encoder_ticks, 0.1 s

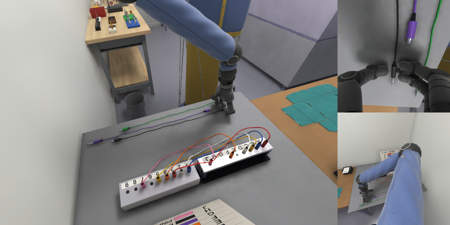R joints 94 6 -127 114 -45 -8 -16, 507 124 10, -8 15 -99, -88 -48 0, 21, tips 0 -23 159, 15 21 160, -15 21 160. Torso joints 788. Base. Camera 1154 -40 652, -66 -17 -73, -19 98 -5
3121,2113,605,3349,1535,1960,1863,21,0,-23,159,15,21,160,-15,21,160,788,0,0,2048

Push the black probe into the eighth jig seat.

3113,2113,602,3343,1538,1957,1859,22,0,-23,159,15,21,160,-15,21,160,788,0,0,2048
